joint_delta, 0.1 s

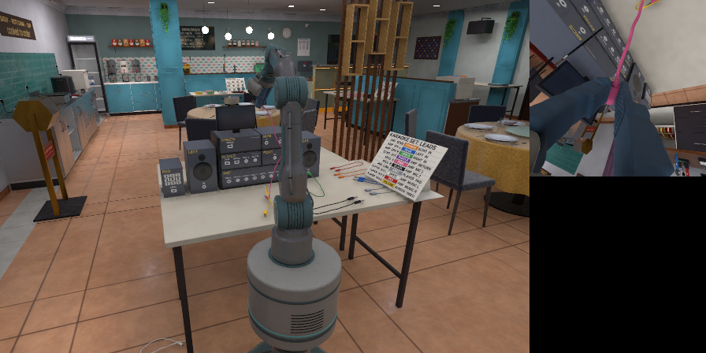R joints 6 7 71 15 79 -55, 580 7 1286, 41 21 -89, -72 67 -17, 11. Torso joints 65. Base. Camera -931 313 1511, 91 -20 -36, -22 -98 -1

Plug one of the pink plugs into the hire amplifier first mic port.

R527507478508521478489 B500500500
